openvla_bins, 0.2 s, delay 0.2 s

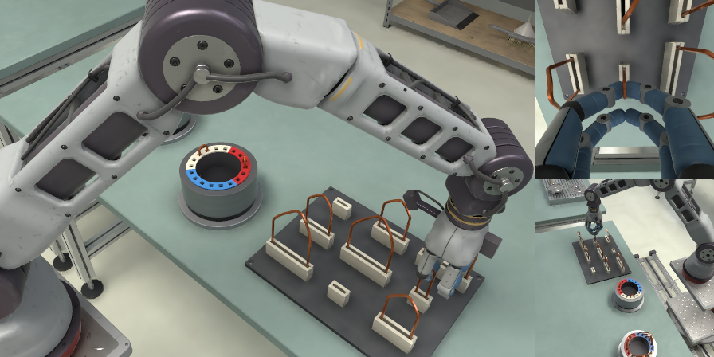R 267 154 814, -1 71 71, 65 -53 54, 0, tips 18 -5 145, 18 6 144, -18 6 144, -18 -6 144. Base. Camera 1636, 1 -71 -71

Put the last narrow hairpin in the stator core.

128 118 118 128 129 129 0 128 128 128 128 128 128 128 128 128 128 128 128 128 128 128
